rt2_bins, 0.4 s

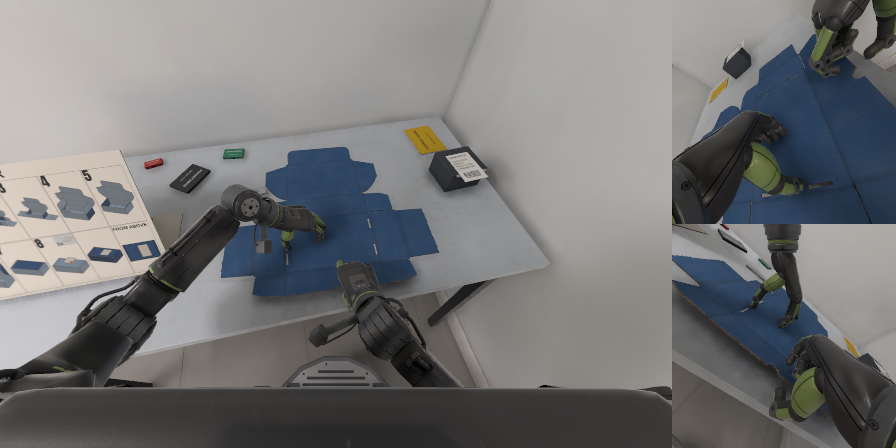R 320 -23 826, 20 5 -98, 94 25 21, 22, tips 17 21 106, 17 73 108, 6 44 75, -9 40 66, -21 39 59. L 451 86 817, 1 -1 -100, -34 94 -1, 71, tips 16 -3 124, 21 -89 125, 4 -89 125, -12 -90 122, -28 -92 108. Base. Head 0 55. Camera 93 0 1417, 57 0 -82, 0 -100 0

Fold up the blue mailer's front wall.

0 133 123 124 135 100 119 197 128 128 128 128 128 128 128 128 128 128 128 128 128 128 128 128 128 128 128 128 128 66 128 127 128 128 128 128 128 128 128 128 128 128 128 128 128 128 128 128 128 128
